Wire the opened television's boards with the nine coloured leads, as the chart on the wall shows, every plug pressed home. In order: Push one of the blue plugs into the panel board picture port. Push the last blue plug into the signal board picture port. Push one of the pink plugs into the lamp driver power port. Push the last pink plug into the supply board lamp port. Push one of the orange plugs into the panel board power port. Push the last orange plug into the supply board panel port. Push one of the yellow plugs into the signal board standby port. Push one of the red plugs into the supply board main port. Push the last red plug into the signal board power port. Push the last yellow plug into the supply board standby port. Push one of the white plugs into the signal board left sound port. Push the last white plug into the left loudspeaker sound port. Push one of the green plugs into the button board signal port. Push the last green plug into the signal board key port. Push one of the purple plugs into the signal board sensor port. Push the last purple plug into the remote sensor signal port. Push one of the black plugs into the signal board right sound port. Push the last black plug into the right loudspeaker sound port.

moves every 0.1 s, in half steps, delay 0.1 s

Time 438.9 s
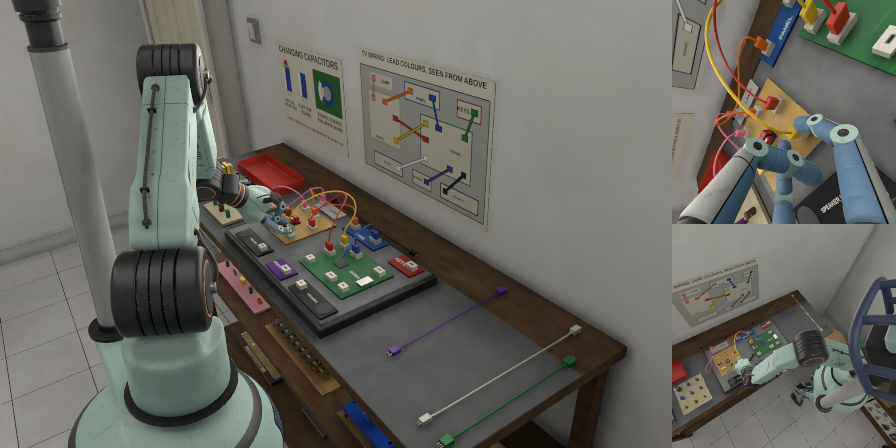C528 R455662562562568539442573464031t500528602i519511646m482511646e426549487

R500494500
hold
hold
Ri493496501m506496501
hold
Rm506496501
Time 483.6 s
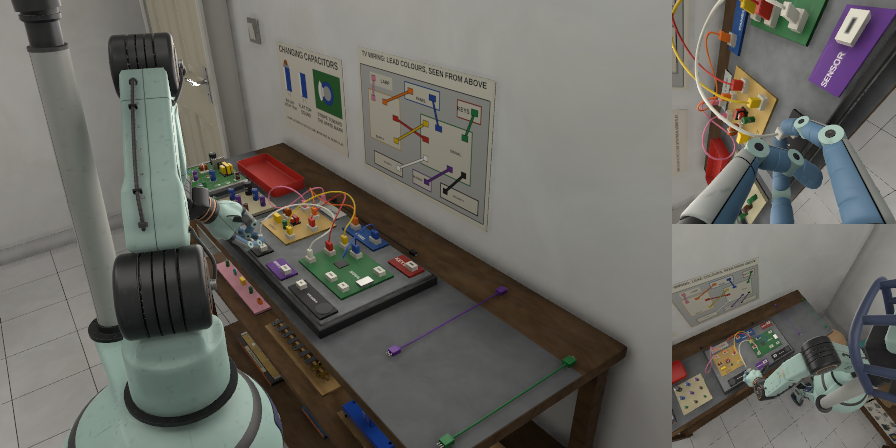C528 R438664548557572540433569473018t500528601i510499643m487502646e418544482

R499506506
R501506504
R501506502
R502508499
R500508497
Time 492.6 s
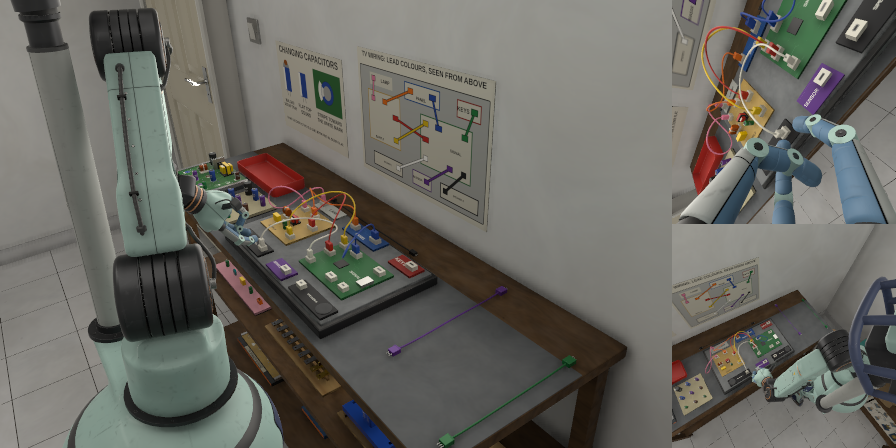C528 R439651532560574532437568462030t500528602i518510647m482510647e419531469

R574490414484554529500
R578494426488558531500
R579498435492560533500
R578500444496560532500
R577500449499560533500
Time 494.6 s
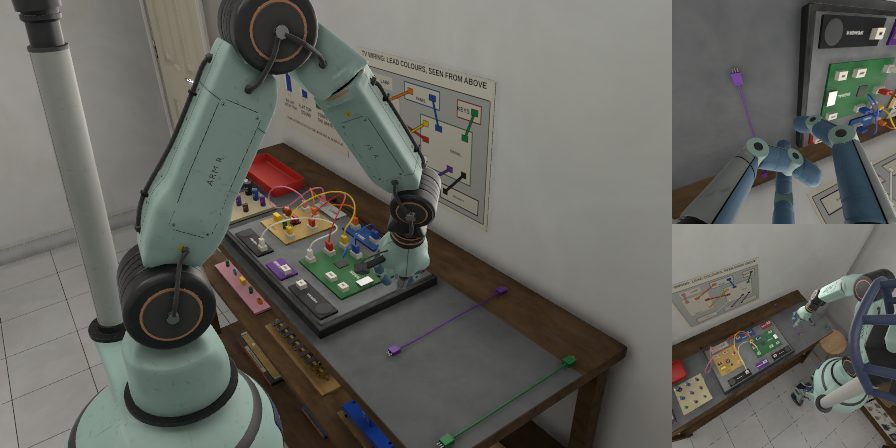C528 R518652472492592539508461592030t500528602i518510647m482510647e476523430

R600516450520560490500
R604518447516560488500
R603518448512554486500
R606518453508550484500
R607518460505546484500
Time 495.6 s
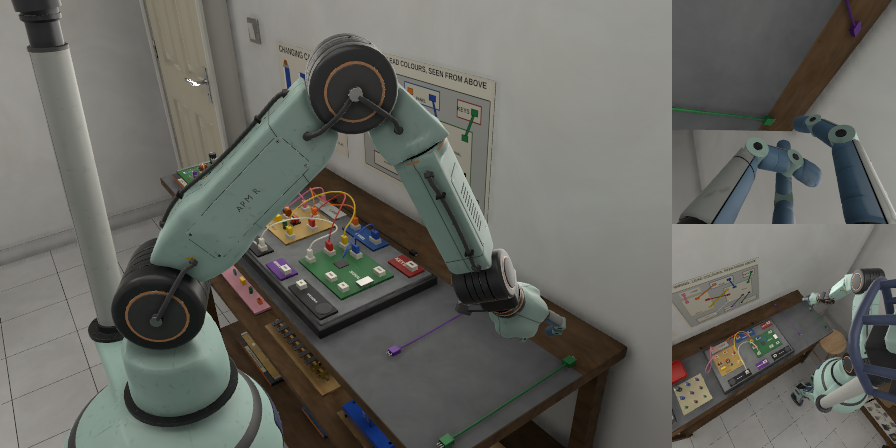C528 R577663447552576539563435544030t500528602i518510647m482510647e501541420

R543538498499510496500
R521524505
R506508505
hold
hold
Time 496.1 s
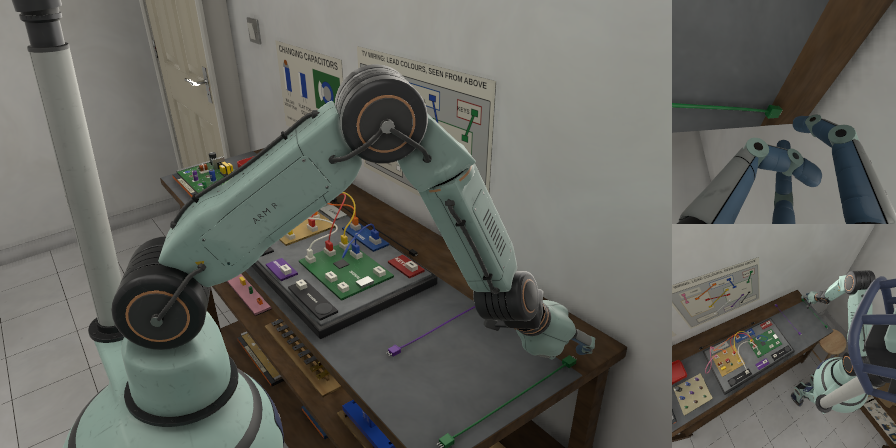C528 R588671445557575534564434538030t500528602i518510647m482510647e507549421

hold
hold
R501520502502498499500
R502538503
R501542502500498500500
R500536503
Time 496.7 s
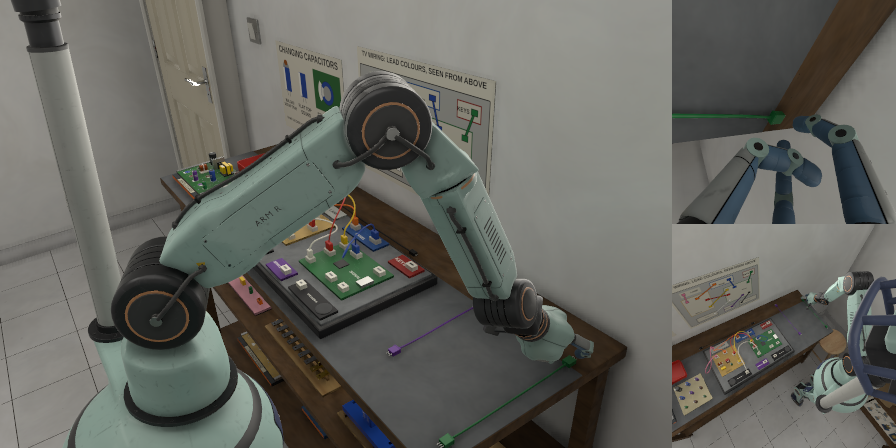C528 R588675445557574535564433538030t500528602i518510647m482510647e510552421

R498526501
R497518500
R499508498
hold
Ri501500499m500501500
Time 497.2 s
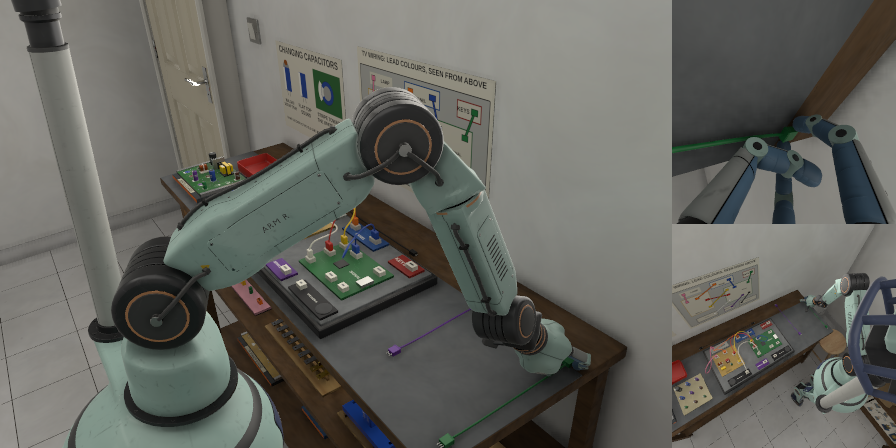C528 R587681445557574535563433539031t500528602i518511647m482510647e512557421

hold
Ri492495499m507496500
R500502500i493495500m508495500
Ri494496501
Ri493494499
Ri492493498m505496498
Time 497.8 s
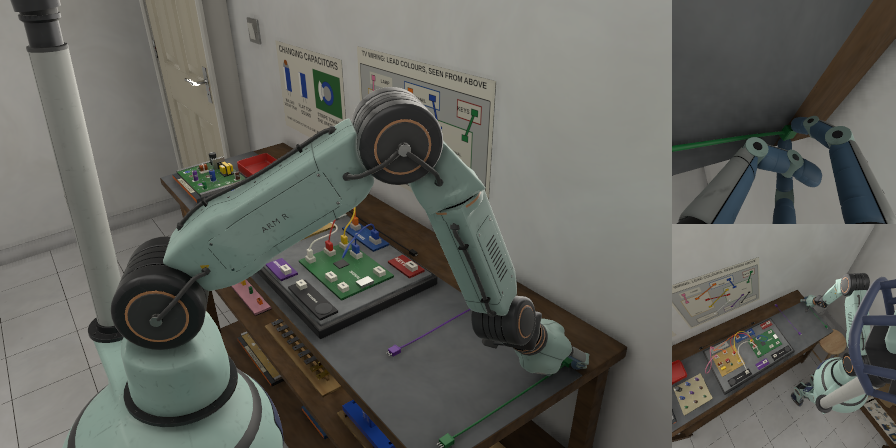C528 R587681445557574535563433539027t500528602i515510648m485510648e512557421

hold
Rm504497498
hold
Ri494494497
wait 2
Rm504498498
hold
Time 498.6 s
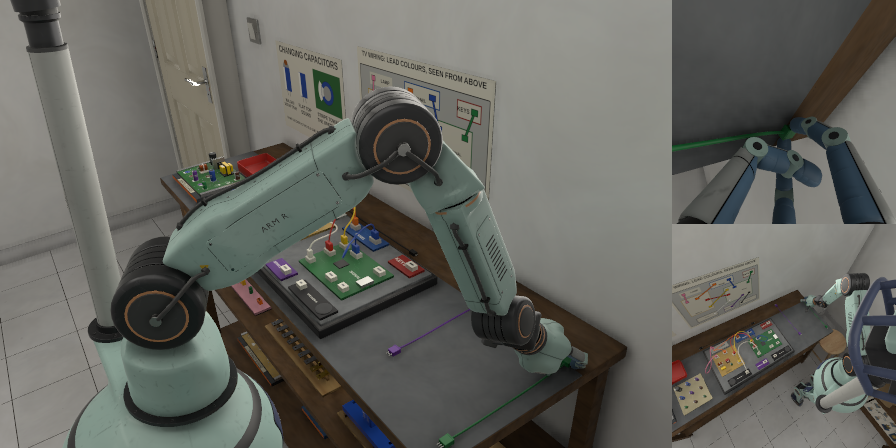C528 R587680445557574536563433539025t500528602i514509649m485509648e512557421

Ri494493497
R502504499
R502500499
R502500499
Rm504500499
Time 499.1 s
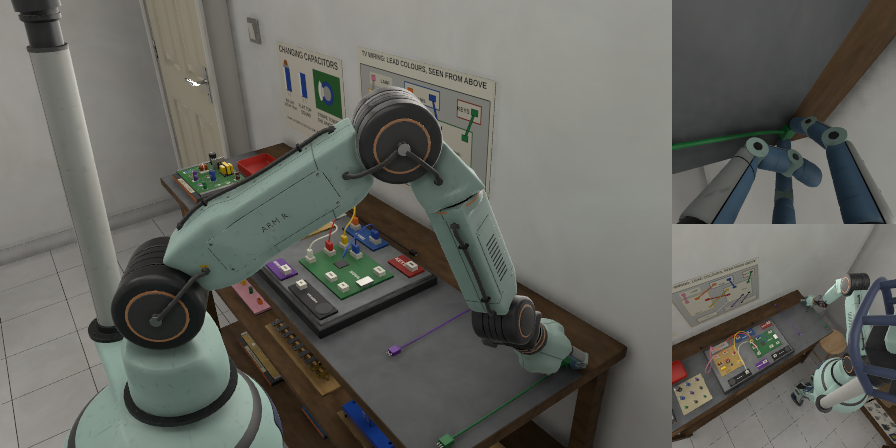C528 R587680445557574536563433539025t500528602i514508649m485508648e512557421

hold
hold
Ri486492492m514492492
hold
Rm513493493
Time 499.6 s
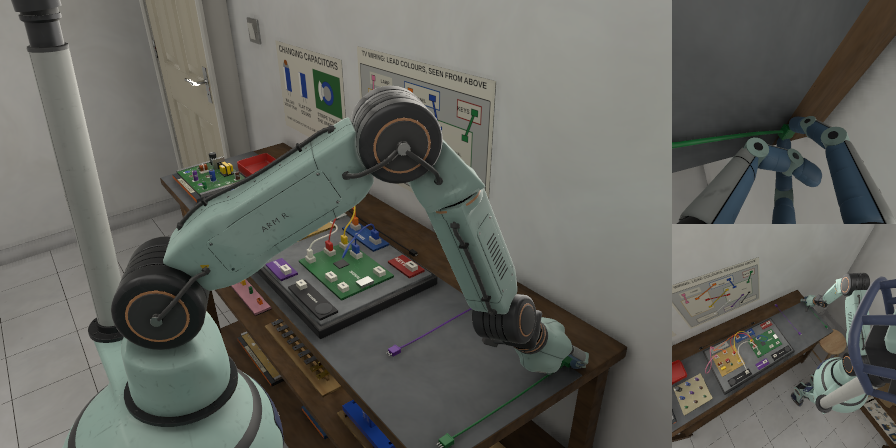C528 R588680445557574536563433539024t500528602i514507649m486507648e512556421

Rm512497495
Rm512498495
Rm512499495
hold
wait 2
R501478504500498497500
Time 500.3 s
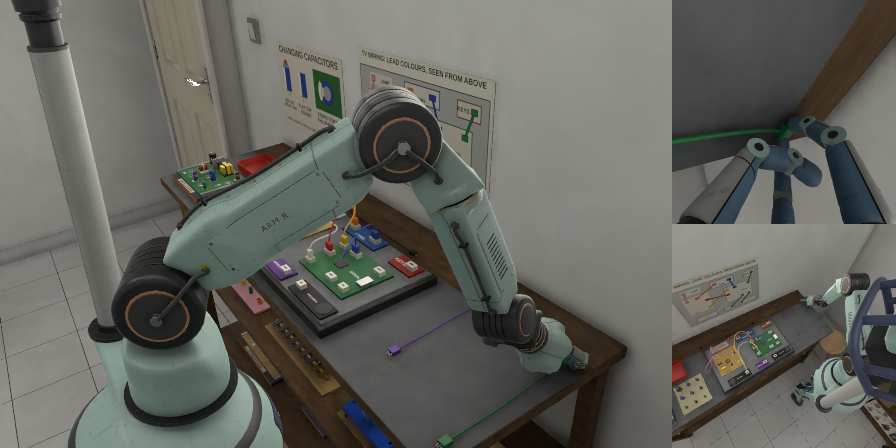C528 R588680445557574535563433539022t500528602i514506648m487505646e512556421

R501450512500496493500
R505426521499486491500
R507412530496474491500
R507406534492464489500
R504412536487456489500
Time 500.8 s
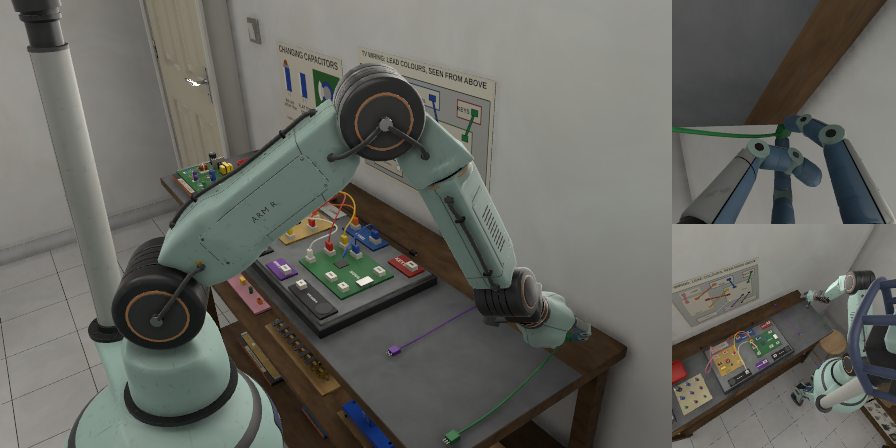C528 R589665450558571541554430546021t500528602i514501647m487505646e506547421

R501420539480452490500
R499430540477452489500
R498436546473452490500
R495444548469452491500
R493450552465454489500
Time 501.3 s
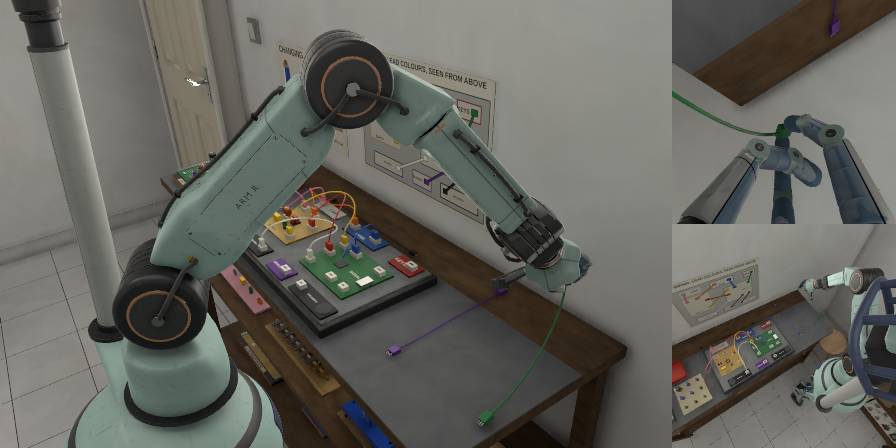C528 R589645460547573549524436573021t500528602i514501647m487505646e497538423

R490458554462456488500
R486464559459456485500
R481474558457456484500
R475480560457458484500
R471484558455460483500
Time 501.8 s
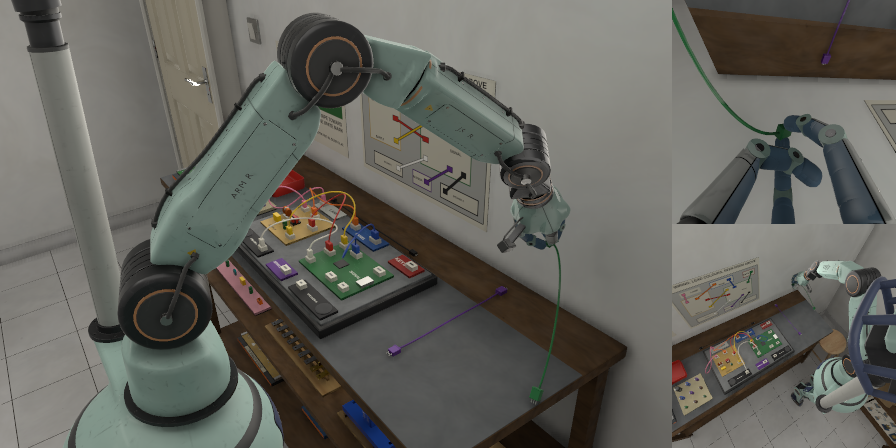C528 R585633476536586536477471593021t500528602i514501647m487505646e491534431

R467490556454462481500
R464498556455462478500
R460504554454460477500
R456510549454460477500
R454514546457460474500
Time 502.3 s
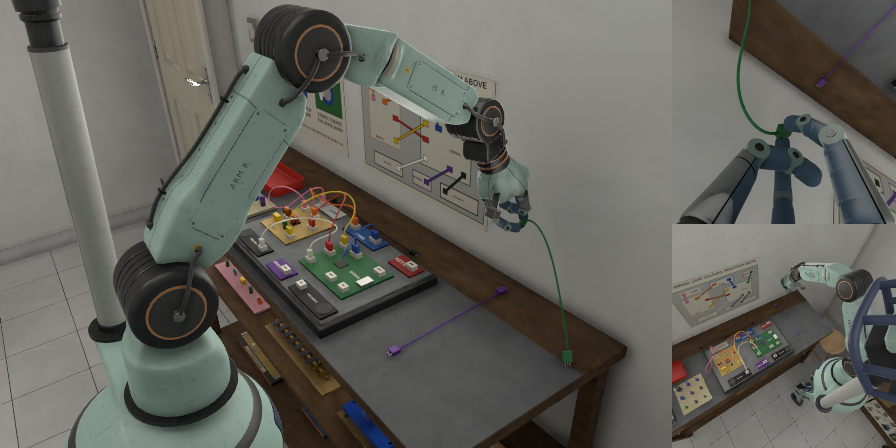C528 R575631491544589513442516580021t500528602i514501647m487505646e484532443

R453516544458458473500
R449520542461456474500
R446524542463454473500
R442526539464452474500
R440528536468450476500
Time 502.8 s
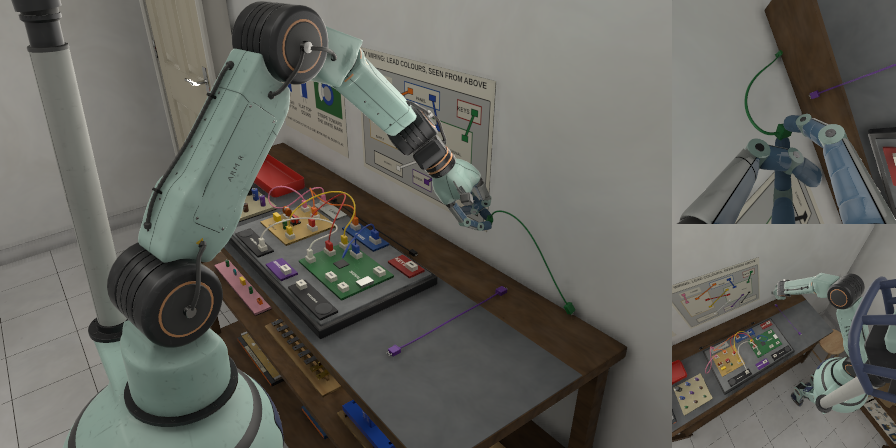C528 R564635502560580502427553543021t500528602i514501647m487505646e476532453

R437532533474448477500
R438536530476448480500
R433542531479444485500
R434546528483446490500
R433556524485450493500
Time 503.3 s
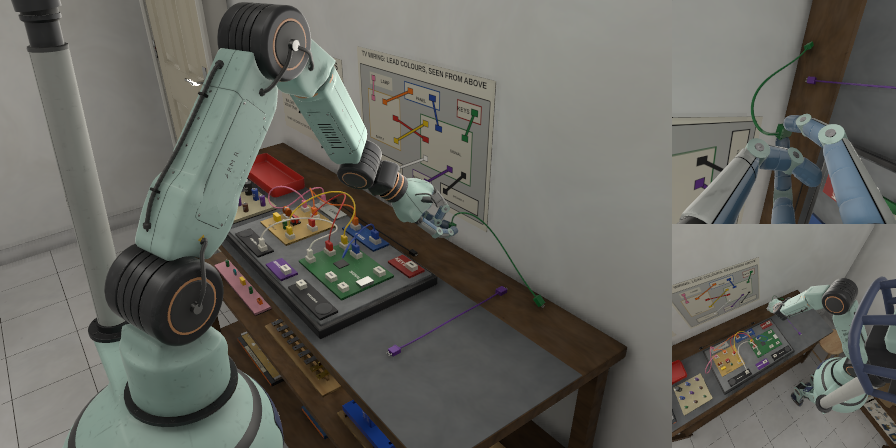C528 R545645513572567517434574486021t500528602i514501646m487505647e470533459

R441560518489458498500
R461554511491474501500
R480542507494490505500
R492524503
R498508501
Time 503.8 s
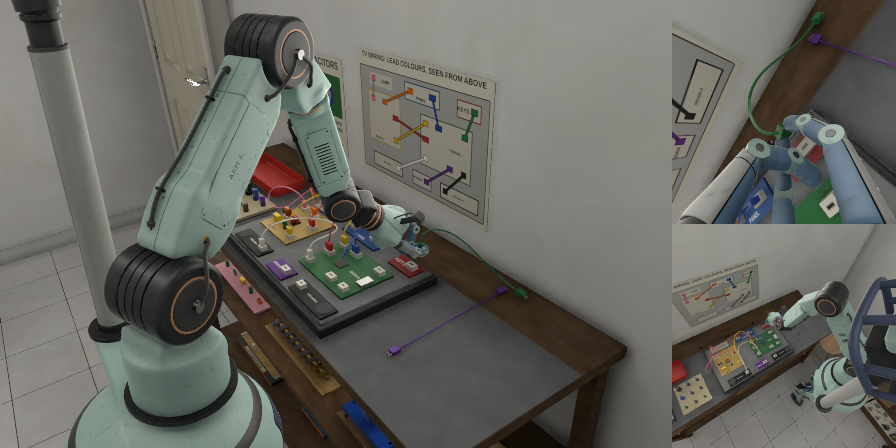C528 R532659517565569532444572459021t500528602i514500646m487506647e471538465

hold
R500500500
hold
hold
R494502499507504503500
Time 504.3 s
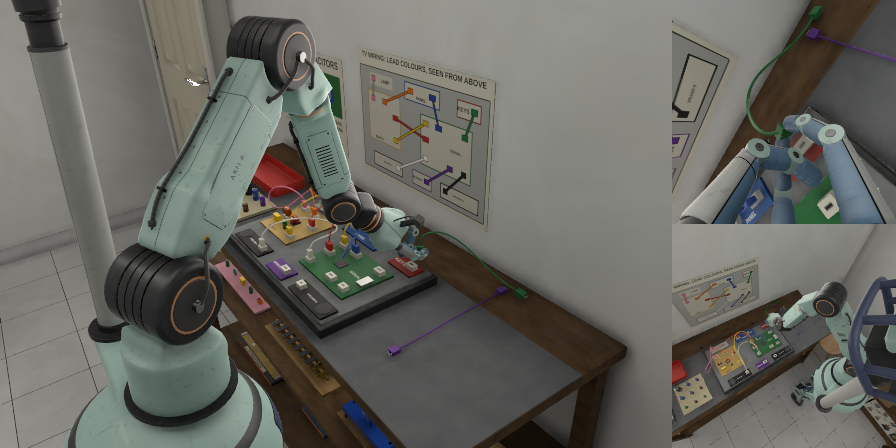C528 R531660518565569532444572459021t500528602i514500646m487506647e471539466

R488506497516510508500
R484506495521516509500
R484506495523518508500
R483508493524516510500
R483506493523516511500
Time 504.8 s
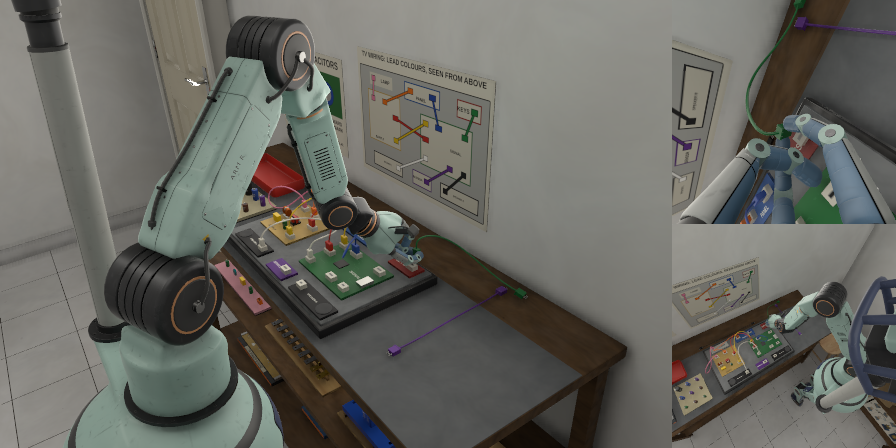C528 R528662517564568535436573476021t500528602i514500646m487506647e471539466

R489504495516512508500
hold
hold
hold
hold
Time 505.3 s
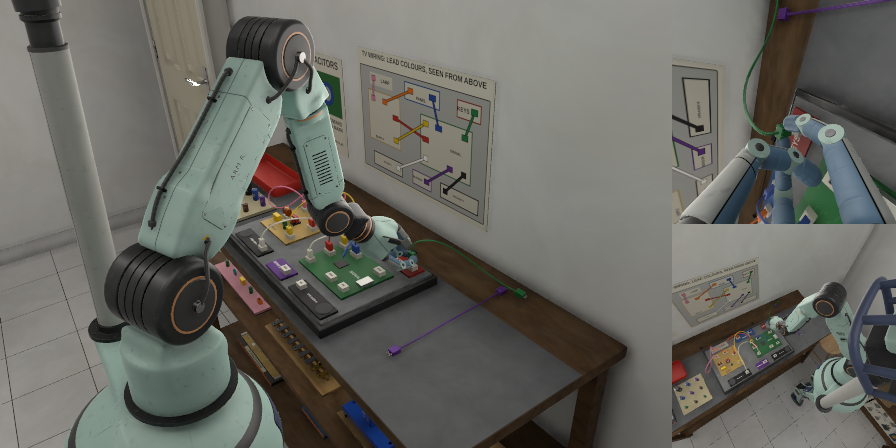C528 R526663516563568538430571490021t500528602i514500646m487506647e471539466

R499500498500504503500
R497502500499508506500
R498506504
R500510507
R503510508
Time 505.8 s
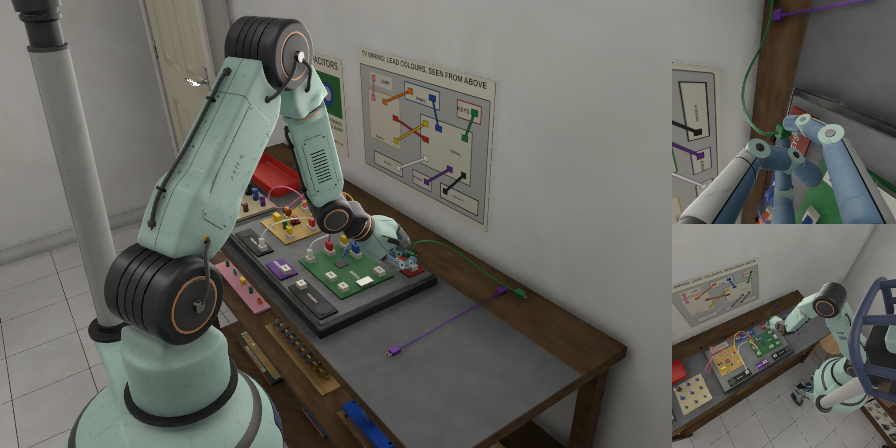C528 R525663516563569535428569492021t500528602i514500646m487506647e471539467

R505506506
R502504503
R500504503
R500506503
R501506502
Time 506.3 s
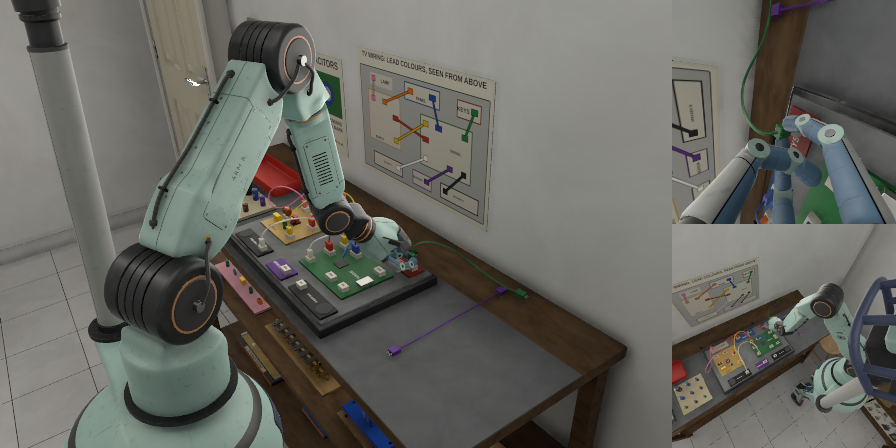C528 R526665517563569535428569492021t500528602i513499646m487505647e471540468

R502506499
R502504499
hold
hold
R500504500
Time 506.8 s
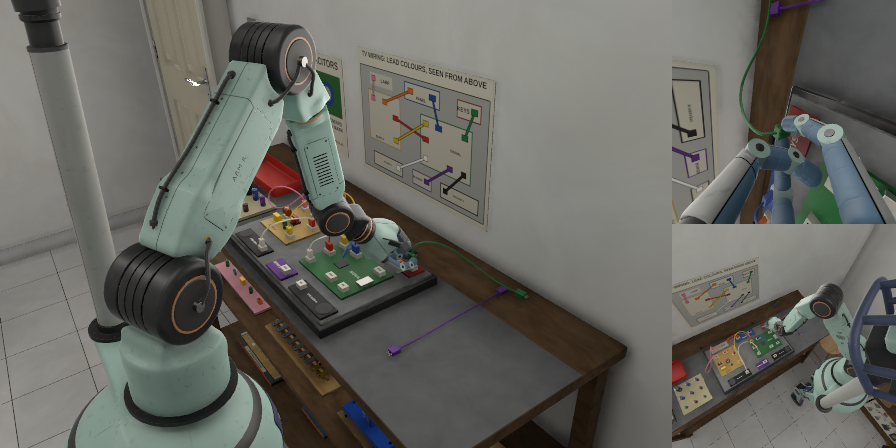C528 R526665518563569535428569492021t500528602i512499645m487505647e471541468

R500508500
hold
R503508500
R503508500
hold
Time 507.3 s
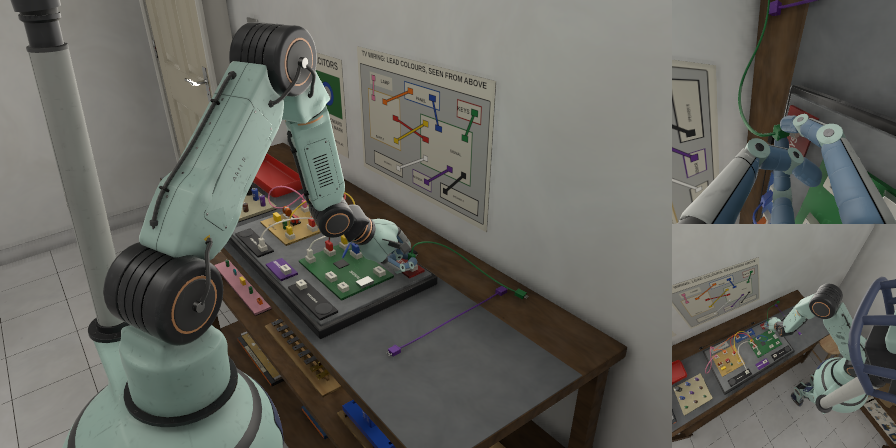C528 R526666518563569535428569492020t500528602i512497645m486504647e472541469

hold
R500506497
R501506494
R501508494
R502508496
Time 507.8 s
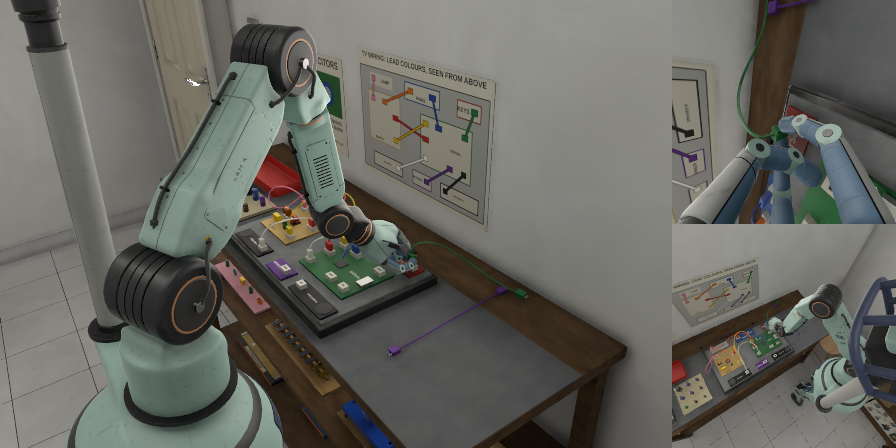C528 R526667517563569535428569492021t500528602i510496644m485504647e472542469

hold
R502506499
hold
hold
hold
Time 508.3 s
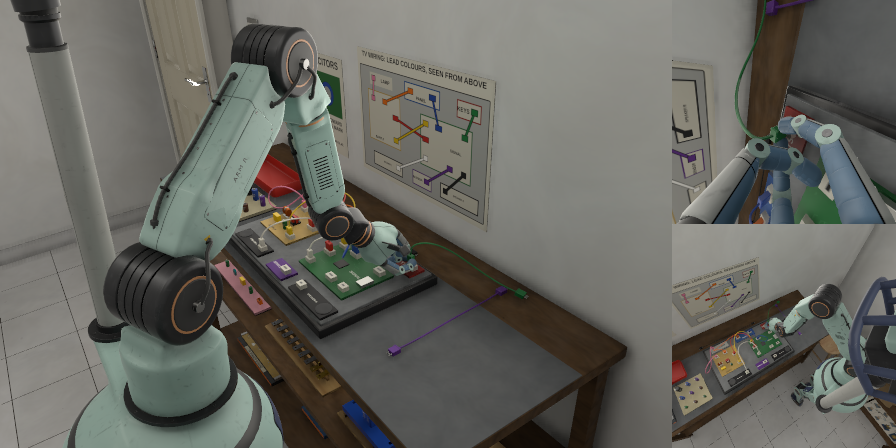C528 R525667517563569535428569492020t500528602i510496643m485504647e472542469

R503506498
R505508496
R505510496
R506512498
hold
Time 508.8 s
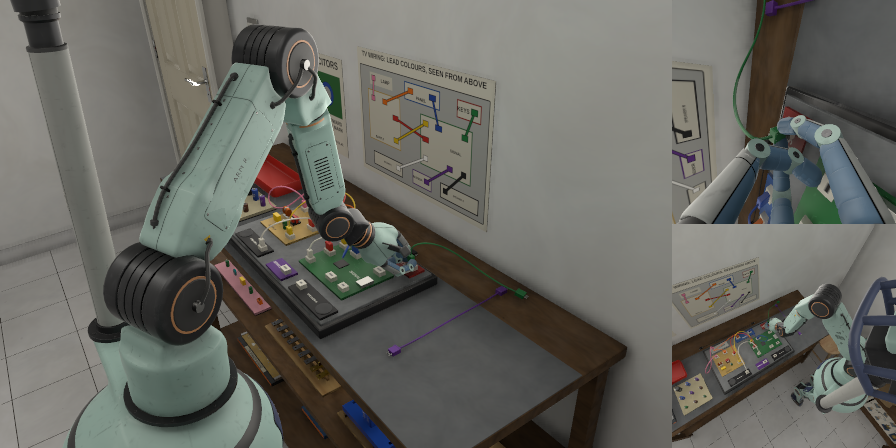C528 R525668517563569536429570492021t500528602i509495643m484504647e472542469

Rt500500499
Rt500501500
Rt500500501
Rt500500501i508505502m496502500
Rt500499498i506504500m493504500
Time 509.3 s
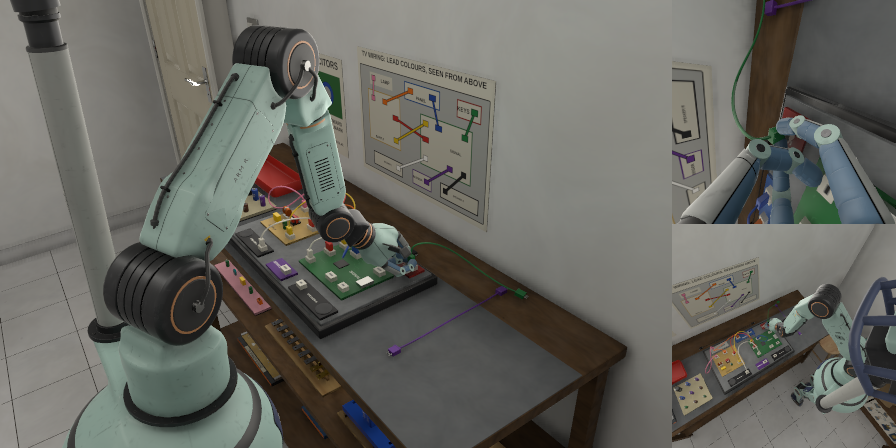C528 R526668517563569536429570492021t500528602i508495642m484504647e473543469

Rt500499497i506504500
Ri507503499m492508501
Ri509506502m497506501
Ri507506503m502501501
Rt500500501i503507504m505499500
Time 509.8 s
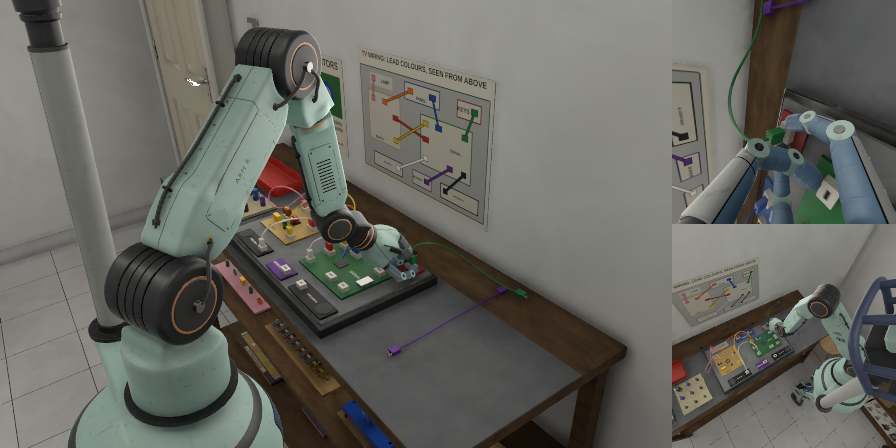C528 R526669516563569535428569492033t500527599i519501643m476510647e473543470

Ri499506503m505499500
Rt500501502m505500499
Rt500501502i497505501m508501498
Ri496508501m510500497
Ri495511500m512499496
Ri497512500m513498495
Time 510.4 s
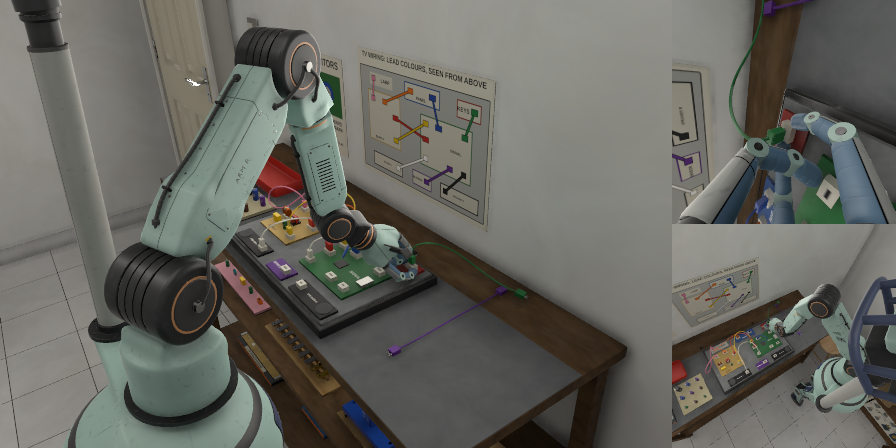C528 R526669517563569535429569492031t500528602i518507646m480511647e473543470

R499502498i499512501m514497495
R499492498i502512501m514496494
R500484497
R503480498494492495500i504494501m497500501
R504478499489484491500i504488500m494498501
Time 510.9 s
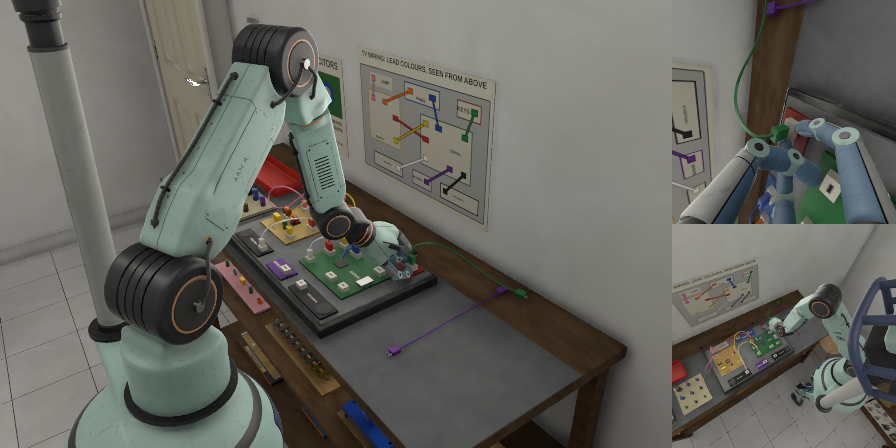C528 R526667517563569535428569492032t500528602i517518646m485511646e472542469

R505478504486480491500i502489500m485498504
R504480505486478491500i499497499m488499502
R502480506485478489500i498502500m499501500
R502482503486480491500m505502499
R501490502491488494500i499502500m507502499
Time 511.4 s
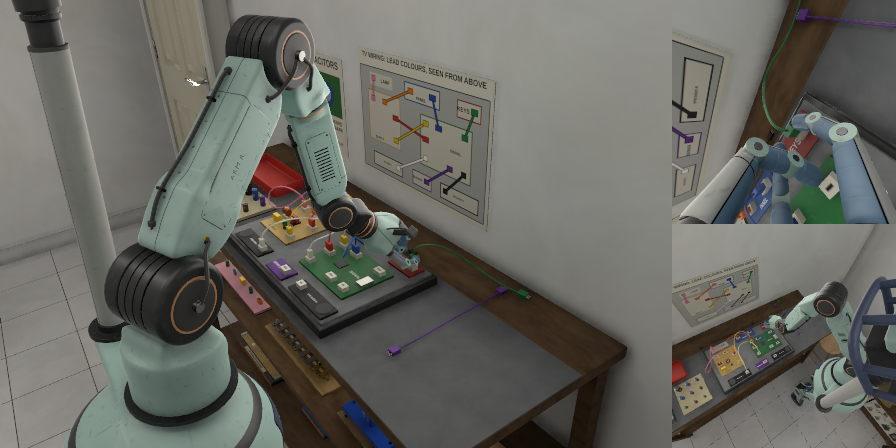C528 R527661517563568538439573470035t500529602i519508646m475508648e471538465

hold
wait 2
R500500500
Ri493497501m507497501
hold
Ri493497501m507496500
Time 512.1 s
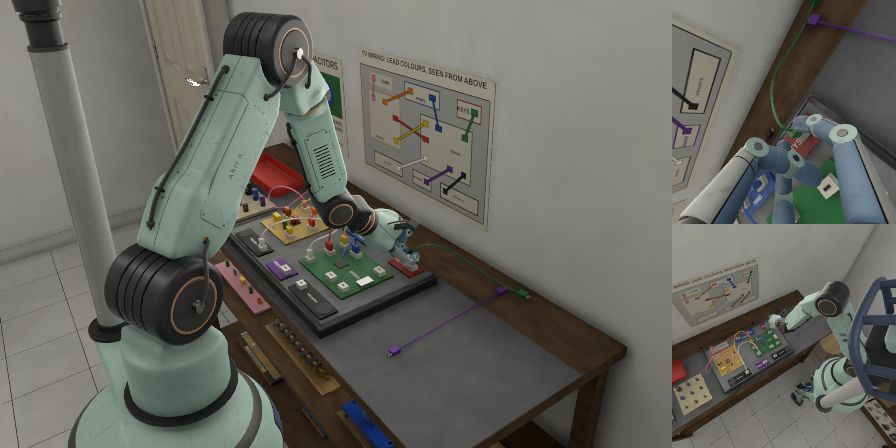C528 R527660518562568538442573464030t500529602i518510647m482510647e471537464

Ri491495498m510494497
hold
hold
hold
hold
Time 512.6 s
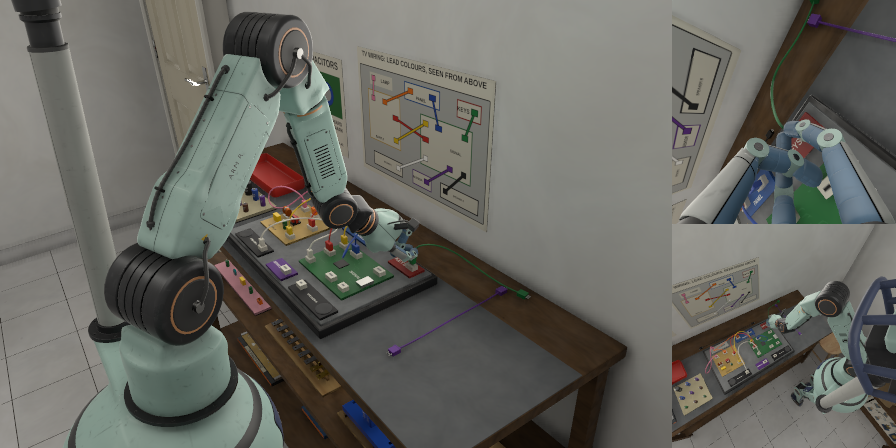C528 R527660518562568538442573464014t500529602i507504646m493504646e471537464

Rt500499498
Rt500499497
Rt500499498
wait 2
R501506502t500500501
R502512503
R501514504t500501502
R500510503t500501502
